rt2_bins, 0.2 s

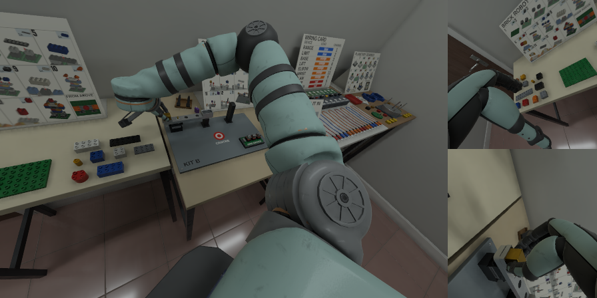R 578 -296 888, -16 -47 -87, 93 -37 3, 15, tips 12 21 104, 17 48 105, 3 50 105. L 492 253 1101, 0 0 -100, -100 0 0, 81, tips 13 10 103, 18 -89 104, 3 -90 105. Base. Head -49 41. Camera 173 -63 1261, 32 -57 -75, -73 -65 19

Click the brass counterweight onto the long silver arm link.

0 128 128 131 128 128 128 253 128 128 128 128 128 128 128 128 128 128 128 128 128 128 128 0 128 128 128 128 128 128 128 128 128 128 128 128 128 128
